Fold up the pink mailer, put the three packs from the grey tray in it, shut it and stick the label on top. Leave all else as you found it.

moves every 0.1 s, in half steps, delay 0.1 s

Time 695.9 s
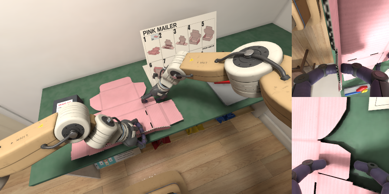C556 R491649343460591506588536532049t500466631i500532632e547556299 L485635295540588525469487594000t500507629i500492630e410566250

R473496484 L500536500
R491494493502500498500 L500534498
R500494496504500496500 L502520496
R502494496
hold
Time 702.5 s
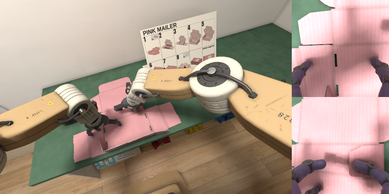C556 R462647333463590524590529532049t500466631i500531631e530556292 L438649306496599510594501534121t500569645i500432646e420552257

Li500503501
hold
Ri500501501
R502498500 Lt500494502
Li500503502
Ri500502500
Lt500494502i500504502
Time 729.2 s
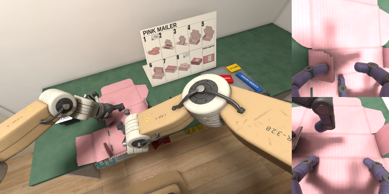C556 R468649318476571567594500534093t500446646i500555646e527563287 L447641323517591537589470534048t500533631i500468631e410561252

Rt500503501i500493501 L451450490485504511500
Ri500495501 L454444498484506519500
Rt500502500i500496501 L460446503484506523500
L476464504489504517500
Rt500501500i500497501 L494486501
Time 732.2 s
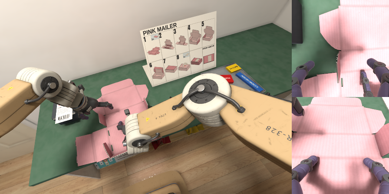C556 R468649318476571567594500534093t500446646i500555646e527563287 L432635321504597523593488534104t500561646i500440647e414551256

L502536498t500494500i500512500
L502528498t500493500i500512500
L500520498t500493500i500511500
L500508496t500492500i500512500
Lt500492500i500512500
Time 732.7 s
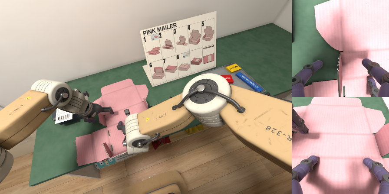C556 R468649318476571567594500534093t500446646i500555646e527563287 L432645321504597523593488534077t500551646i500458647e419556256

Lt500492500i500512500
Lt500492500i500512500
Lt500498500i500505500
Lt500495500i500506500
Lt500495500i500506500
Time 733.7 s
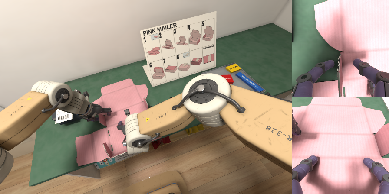C556 R468649318476571567594500534093t500446646i500555646e527563287 L432645321504597524593488534036t500533646i500481647e418557255

Lt500494500i500506500
Lt500494500i500506500
Lt500494500i500506500
Lt500494500i500506500
Lt500494500i500506500
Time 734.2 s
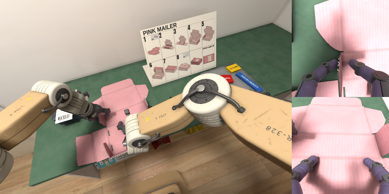C556 R468649318476571567594500534093t500446646i500555646e527563287 L432645321504597524593488534018t500524646i500489647e418557255

Lt500494500i500505500
Lt500494499i500504499
Lt500494499i500501499
Lt500494500
hold
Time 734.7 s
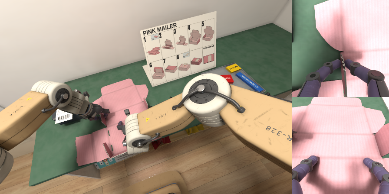C556 R468649318476571567594500534093t500446646i500555646e527563287 L432645321504597524593488534003t500515646i500495647e418557255

Lt500496500
Lt500497498i500506497
Lt500487493i500522488
Lt500478487i500535476
R505506494498498498500 Lt500475485i500538472
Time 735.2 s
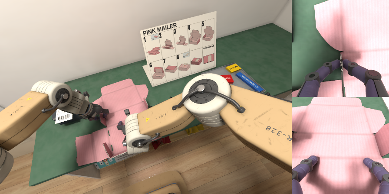C556 R468649318476571567594500534093t500446646i500555646e527563287 L432645321504597524593488534000t500510645i500495646e418557255

R507498491498496498500
R504496496 L500498504500502500500i500536473
R495496506498500500500t500501500 L495498512
R491496511500504500500t500502500i500498500 L493500517502502500500e571500508
R491496513500504500500t500500499i500501500 L493498517502504502500e554504501
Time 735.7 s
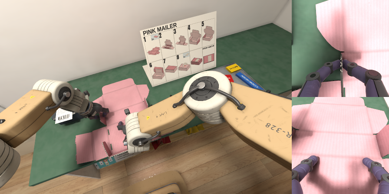C556 R468649318475571565593500536091t500446647i500553647e527562288 L431645323504597523594488533000t500509645i500497645e424556256

R491496513500504500500 L490494519502504502500e534508499
R491496513500504500500 L490494519502504500500e512510497
R493502509t500499500 L493496507500504500500e504506500
R498510502 L497498494498502502500e500504498
R502512498e503516494 Le500502500
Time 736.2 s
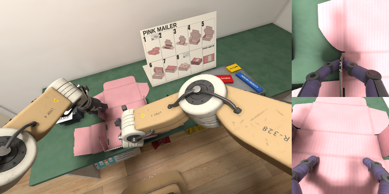C556 R465649322478572566595499532092t500446646i500554647e525562286 L429645328505597524595488529000t500509644i500496645e431557257

R504512498
Ri500499500
Rt500499501
hold
R504512498 L499500492
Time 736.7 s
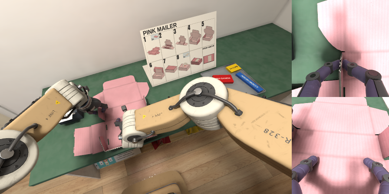C556 R465649322477571567595500532093t500446646i500555646e525563286 L429645328504597524595489529000t500509644i500496645e431557257

Ri500499501 L499504484504498500500
L506490479510502503500
Ri500499501 L514478479510508505500e417466495
L514472479515508507500e419482487
Ri500498501 L516472471523506508500
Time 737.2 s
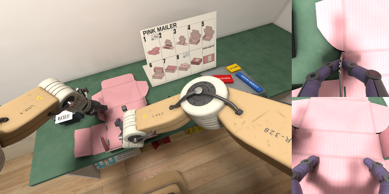C556 R465649322477571567594500533093t500445646i500555646e526563286 L430643326503595530596489527000t500509644i500496646e419551257

L517472462527502508500
Ri500497501 L518476458529502506500
L520480458529502506500
L520490456529502508500
Ri500496502 L519498460529502508500
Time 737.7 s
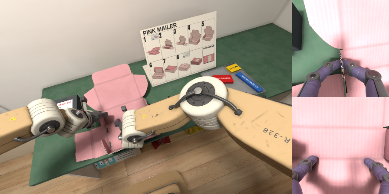C556 R465649321477571567595500533096t500444646i500556646e526563286 L432639318496585553597490523000t500509645i500496646e399550251

Ri500495502 L520506458529502508500
Rt500502500 L519512460523502506500
L514512471
hold
Rt500503501i500495500 L505512490
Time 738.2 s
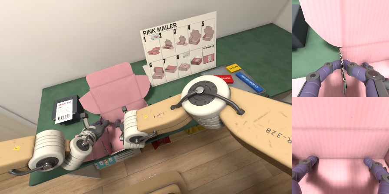C556 R465649321475571566594500535096t500444645i500556647e526563287 L435638311491570571597491521000t500509645i500496645e395554248

Ri500494500
Rt500504501
Rt500504502
R504510500498502498500i500493501 L507506489498492500500
R505506494498494498500t500505502 L509498491498482500500
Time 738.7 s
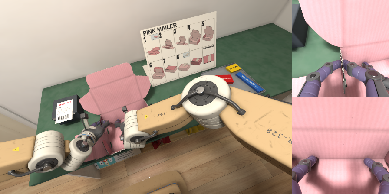C556 R465649321475571566593500536096t500444646i500556646e527563287 L435638310490570571597491522000t500509645i500496645e396555248

R505504494 L509494493500486500500
R504504498i500493501 L507496493502496502500
R502504500500506500500i500493501 L505498494502502502500
R500504502500510500500 L505500494504506502500
R498504504t500505500i500493501 L505502494504506502500
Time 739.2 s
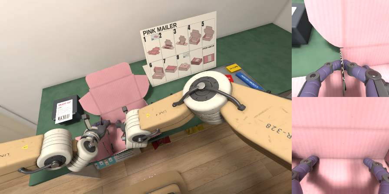C556 R466649320474571565593500537093t500445647i500554647e527562287 L435638310485568572596492528000t500509645i500496645e398557248

R501504508500508500500t500504500 L507504491502506502500
R501504510500510500500 L507506491502506502500
R501504512 L507510489504506502500
hold
Rt500503501 L507510491
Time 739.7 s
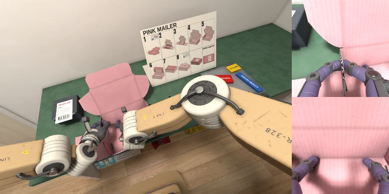C556 R465649320475571565593499536091t500446646i500554647e526563287 L435638310486564575597492525000t500509645i500496645e398555249

Ri500494500
hold
Rt500502501
hold
Ri500495501
R499506512 L507506493496496498500
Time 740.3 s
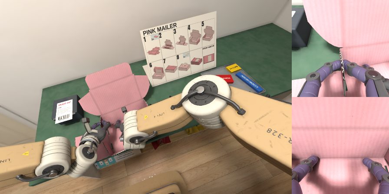C556 R465649320475572565593500536091t500446646i500553646e526563287 L435638310486564576597492524000t500509645i500496645e398555249

R499510512 L511498493496486498500
R501512512500510500500i500495501 L509496493498486500500
R501514512
Ri500495501
R503514512
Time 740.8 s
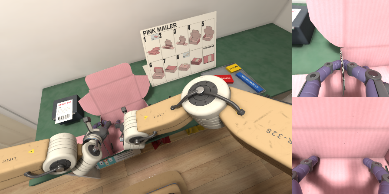C556 R465649320475571566593500536091t500446646i500554646e526563287 L436638309480565574594492532000t500509645i500496645e399561247

Rt500501502
hold
Ri500496501
Rt500501501 L507496493t500480489i500531479
Rt500500501 L507496491t500483491i500527483
L509498487500500500500t500485492i500524485
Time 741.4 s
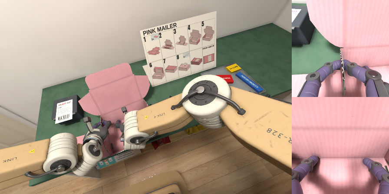C556 R465649320475571566593500536091t500446646i500554647e526563287 L436638309480565574594492532000t500510645i500496646e399561247

L511498483502500500500t500486493i500522487
L514500479504502502500t500487494i500521488
L514500479506502503500i500520489
L512502479508502503500t500487494i500519489
Rt500499500 L512504481508502503500t500488494
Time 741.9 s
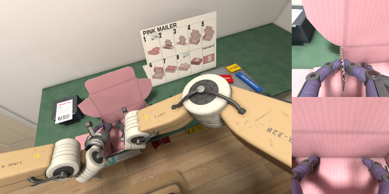C556 R465649320474571565593500537091t500446646i500553647e527563287 L437639306479561576594493532000t500510645i500496646e400562248

Ri500497500 L512502481506500503500i500519489
L511502483504500502500
Ri500498501 L511500485i500518490
L509498489
Ri500499501
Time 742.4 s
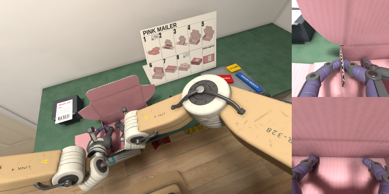C556 R465649320474571566593499537091t500445646i500553646e526563287 L439640304477557579595493532000t500510645i500496646e403563249

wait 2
Lt500486493i500522487
R501514510498510500500t500500502i500500501 Lt500478487i500533476
R505506506498506500500 Lt500475484i500537472
R512496499500500500500 Lt500474484
R521480488500498500500 L505496494i500537472
R530462475500498500500i500501500 Lt500475485
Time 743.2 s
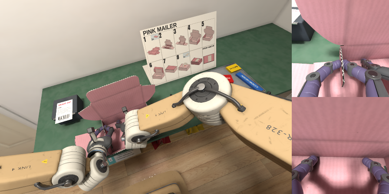C556 R466649320473571565592499539092t500445647i500553647e528562288 L439640304478557579595493532000t500509645i500496646e403563248

R539448466498500500500t500500499i500501499
R545442462496502502500
R551428463488502505500
R555416465479500508500t500500499
R560412469471504515500e570428542
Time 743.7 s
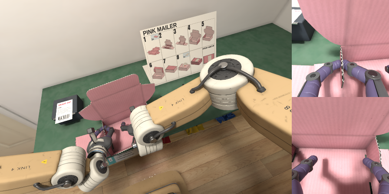C556 R478632310470575559591506540092t500445647i500554647e542554298 L439639303478557579595493532000t500509645i500496646e403563248

R566422476461510517500e592416538
R568448496446522523500e641450530
R564476517434532528500
R559490531429536532500
R555500535429536534500
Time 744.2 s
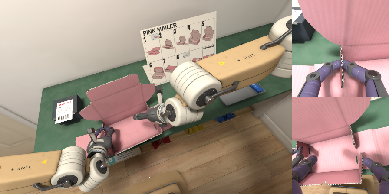C556 R493619308461586532592535517092t500445646i500554647e569544303 L439639303478557579595493532000t500509645i500496646e403563248

R553502538429538534500
R554504540429540534500
R549510538428540530500
R547516534428540522500
R541524531425540517500
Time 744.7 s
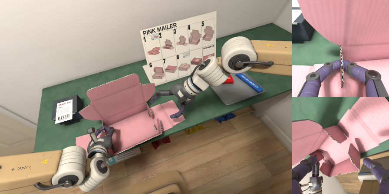C556 R507621317439579493572552454092t500445646i500554647e595550295 L439639303478557579595493532000t500509645i500496646e403563248

R534530525425538511500
R530532523424536507500
R524530520430534504500
R513518513456524502500e435516514
R504502504486508499500e476502504
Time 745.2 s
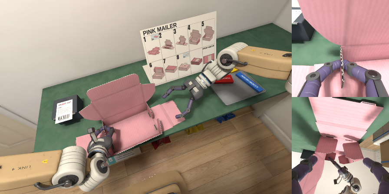C556 R517629325424557468542506410092t500445646i500554647e583559298 L439639304478557579595493532000t500509645i500496646e403563248

hold
hold
hold
hold
R497496494
R495496492
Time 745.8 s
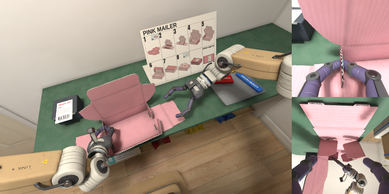C556 R517630326423555467539500408092t500445646i500554647e581559298 L439639303478557579595493532000t500509645i500496646e403563248

hold
hold
R498496496
Rt500496500i500504500
Rt500483498i500517498
Rt500466491i500534491
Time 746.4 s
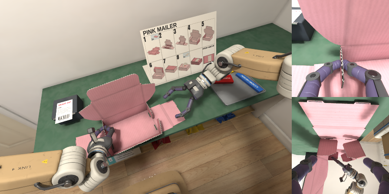C556 R517630325423555467539500408096t500443646i500556647e581559298 L439639303478557579595493532000t500509645i500496646e403563248

Rt500461483i500541484
Rt500470483i500533483
Rt500484488i500519488
hold
Rt500495495
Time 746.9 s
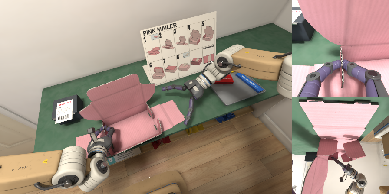C556 R517630325423555467539500408126t500401630i500601630e581559298 L439639303478557579595493532000t500509645i500496646e403563248

Rt500499498
R495500492
R470520481
R445538467
R437540465
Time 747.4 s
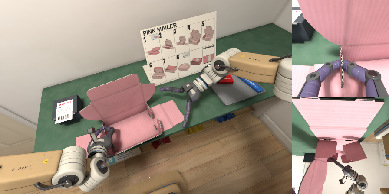C556 R512634323423555467539500408126t500399627i500602629e580561298 L439639303478557579595493532000t500509645i500496646e403563248

R441534469
R448522474
R452512478
R456508480
R460506481
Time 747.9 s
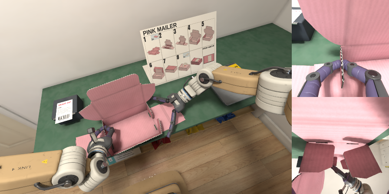C556 R496642316423555467540500408126t500399627i500602628e572569296 L439639303478557579595493532000t500509645i500496646e403563248

R477504488
R491500493
hold
hold
hold
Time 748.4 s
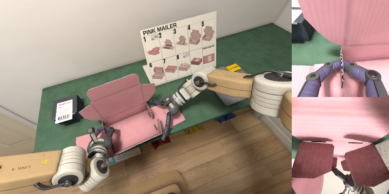C556 R493643314423555467539500408126t500399627i500602628e570570295 L439639303478557579595493532000t500509645i500496646e403563248

hold
hold
R502496498
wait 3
R500496500t500512510i500487508
R498496504
R499496506t500512509i500487508
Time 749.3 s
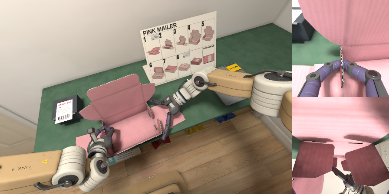C556 R493643315423555467539500408126t500401628i500600630e570570295 L439639303478557579595493532000t500509645i500496646e403563248

R501498508502500500500t500512509i500502499
R501498506t500511507
Rt500510507
R500496498t500510505
Rt500501500i500494503
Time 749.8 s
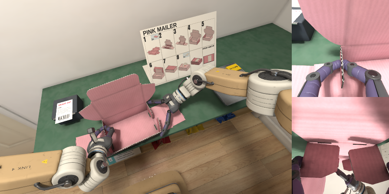C556 R493643317423555468539501408126t500420643i500595633e567569296 L439639303478557579595493532000t500509645i500496646e403563248

Rt500507502i500484509
Rt500514504i500472513
Rt500517505i500471512
Rt500520505i500472509
R500498496t500519505i500475507
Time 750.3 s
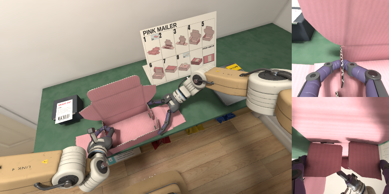C556 R493643318423555467539501408126t500429646i500582641e567569296 L439640303478557579595493532000t500509645i500496646e403563248

Rt500519505
R499498492500500500500t500526505i500467508
R499498486500502500500t500528504i500464508
R500498482t500532505i500459509
hold
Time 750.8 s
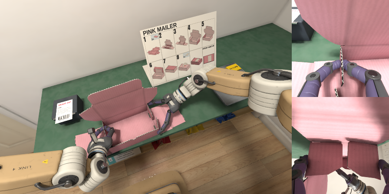C556 R493642318422555469538501407126t500432648i500581641e570570295 L439640303478557579595493532000t500509645i500496646e403563248

R499498488
hold
hold
hold
R497502490 Lt500476486i500538471
R497506488
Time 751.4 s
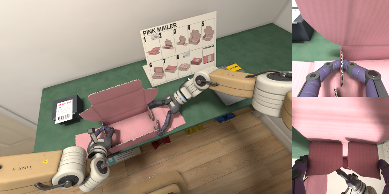C556 R494642317422555470537501407126t500432648i500581641e572570295 L439640303478557579595493531000t500509645i500496646e403563248

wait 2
Lt500483491i500534476
Lt500499501i500513494
Rt500532504i500460509 Lt500530508i500475506
Lt500556504i500445505
Lt500555500i500434501
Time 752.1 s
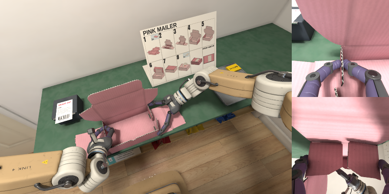C556 R493643317422555470537501407126t500432648i500581641e571570295 L439640303478557579595493532018t500523651i500489649e403563248

Lt500533496
Lt500517495i500473493
Lt500509497i500489496
hold
Lt500504499
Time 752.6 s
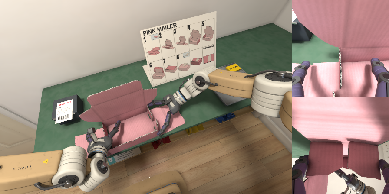C556 R493643316422555469537501407126t500432648i500581641e571570295 L439640304478557579595493531126t500572647i500428647e403563248

L500498496t500497500i500505500
L509498485486504495500t500487500i500512500
Rt500532504i500461509 L520500472469506491500t500488500i500512500
L527502462465504489500t500490499i500511499
L532506455467502489500t500493500i500511500
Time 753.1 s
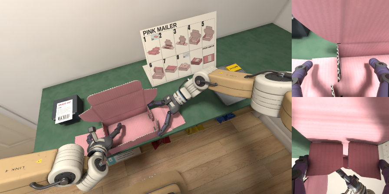C556 R493643316422555469537501407126t500432648i500581641e571570295 L442640300482566572595494530111t500564647i500437647e399568244

L523504470475500492500t500494500i500511500
L513502489486500495500t500494500i500512500
L508500495t500494500i500512497
Lt500493500i500512493
Lt500492500i500513487
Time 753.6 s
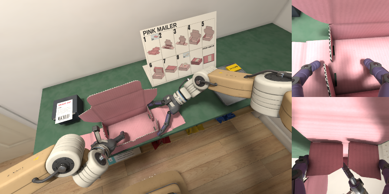C556 R493643316422555469538501407126t500433648i500581641e571570295 L447642294487580558595493530084t500554646i500454646e403579238

Lt500492499i500512487
Lt500492495i500499500
Lt500491492i500496506
Lt500491490i500495507
Rt500533504i500462509 L500496498t500488488
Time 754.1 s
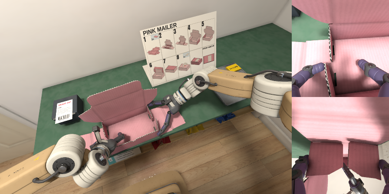C556 R493643316422555469538501407126t500433648i500581641e571570295 L447642294487580558595493530063t500542642i500462639e403579238

L494488495498500498500t500495499i500491506
L481472492494500497500t500509509i500490505e490486505
L465454489489500493500t500517513e467430531
L447434493486500483500t500515508e426390525
L429436494483502469500t500508503e387400472
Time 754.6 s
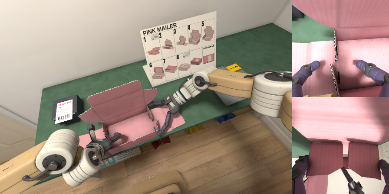C556 R493643316422555469538501407126t500433648i500582641e570570295 L442635293492584554595490530079t500545645i500450646e394567241

L415462489486506451500e362446396
L403480488491508439500e373480352
L389488488496510430500
L381498488498510426500
L405520490502510434500
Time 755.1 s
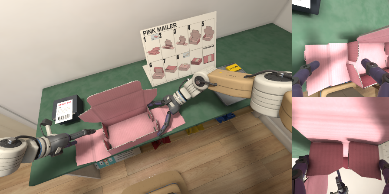C556 R493643316422555469538501407126t500433648i500582641e571570295 L421629290532584544583453529084t500550646i500450646e368559215

Ri500463509 L445550491508508449500
L475550492507504469500
L494520495
hold
L502498498
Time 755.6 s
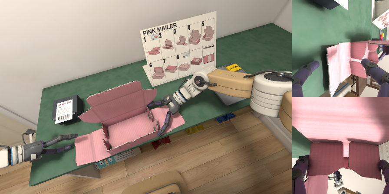C556 R493643316422555469538501407126t500434648i500582641e571570295 L407637288564564543560424523084t500550646i500450646e368564208

hold
hold
L510504501502500496500
L522514504503498490500
L533514509505498488500
L539504513505500490500
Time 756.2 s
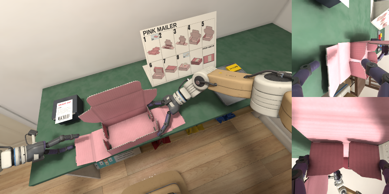C556 R493643316422555469538501407126t500434648i500582641e570570295 L410639289566561544557421522084t500550646i500450646e369566209

L543496514507498489500
L543494514509496487500
L541494514509494487500
L539492515509492487500
L539484513511492487500
